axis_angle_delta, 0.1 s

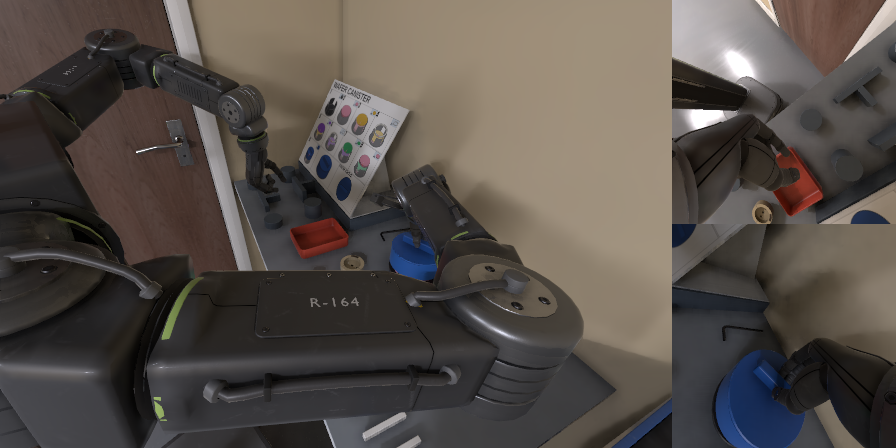R 617 -170 930, 0 0 -100, 98 19 0, 10, tips 12 31 103, 16 54 105, 3 53 104, -12 52 102, -23 51 92. L 479 154 1002, 68 -18 -71, 69 -18 70, 9, tips 13 -24 105, 13 -54 105, 6 -37 63, -8 -34 55, -18 -33 50. Base. Camera 131 -421 1352, 56 59 -58, 72 -69 -1

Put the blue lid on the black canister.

right position: -0.1 0.0 -0.7; rotation: -0.28 -0.92 -0.29 0.1; gripper: 0.0; thumb: 0.1 2.3 -1.1; index: 0.0 -1.8 -0.7; middle: 0.0 -0.7 -0.2; ring: 0.0 -0.3 -0.1
left position: 0.0 0.0 0.0; gripper: 0.9; thumb: 0.0 0.0 -0.1; index: 0.0 0.0 0.0; middle: 0.0 0.0 0.0; little: 0.0 0.0 0.0
base: 0.0 0.0 0.0
